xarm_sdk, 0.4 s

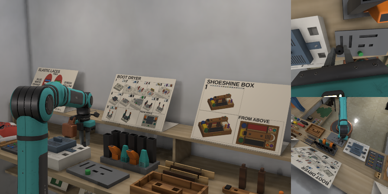R 661 87 909, 0 -1 -100, -22 -98 1, 26. Camera -790 -626 1461, 95 25 -19, 26 -97 0
arm.set_servo_cartesian([661.3, 87.4, 908.6, 179.5, 0.2, -12.8])
arm.set_gripper_position(199)

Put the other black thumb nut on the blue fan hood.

arm.set_servo_cartesian([689.1, 170.4, 898.6, 179.8, -0.1, -2.1])
arm.set_gripper_position(179)
